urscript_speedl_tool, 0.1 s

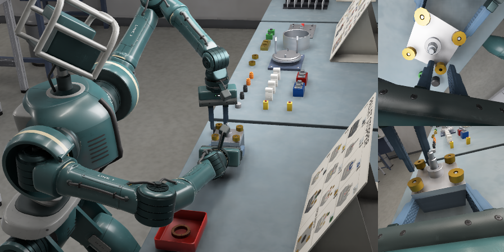R 47 916 1610, 22 30 93, 97 0 -23, 84. L 30 869 1676, 0 100 0, -100 0 -3, 28. Base. Camera 943, -3 46 89, 100 7 0

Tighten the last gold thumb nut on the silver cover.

speedl(in_tool([0.000, 0.000, 0.000, 0.00, 0.00, 0.00]), a=5) # right
rq_move(84) # right
speedl(in_tool([0.000, 0.000, 0.000, 0.00, 0.00, -0.03]), a=5) # left
rq_move(251) # left
set_base([0.000, 0.000, 0.00])
